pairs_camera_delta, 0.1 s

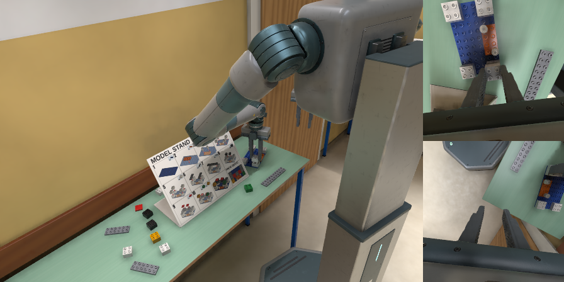R 433 -78 1302, 8 85 52, -89 -17 41, 39. L 219 77 1373, 8 85 52, 90 17 -41, 30. Base. Camera 853, -8 -85 -52

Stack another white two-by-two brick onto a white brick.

R: position x=+0 y=+0 z=+0 grip=-1 | L: position x=-1 y=+1 z=-2 grip=-30 | base forward=+0 left=+0 turn_left=+0.0
